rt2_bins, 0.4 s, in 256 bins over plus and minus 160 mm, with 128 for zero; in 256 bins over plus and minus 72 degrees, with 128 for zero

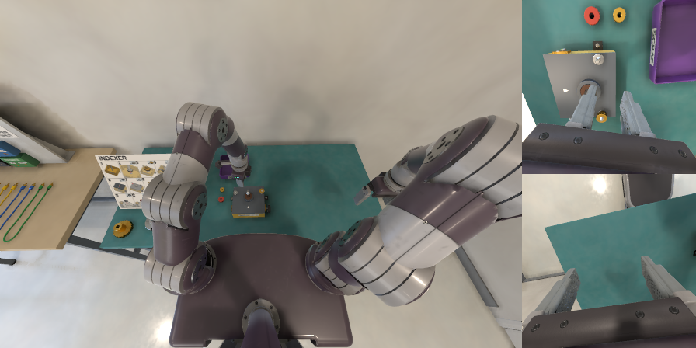R 266 -393 305, 0 0 -100, 0 100 0, 94. L 440 89 152, 1 1 -100, 98 -19 1, 38. Base. Head 0 57. Camera 12 -1 870, 54 0 -84, 0 -100 0

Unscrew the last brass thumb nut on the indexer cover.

0 128 128 128 128 128 128 0 116 67 114 128 128 47 153 128 128 128 128 128
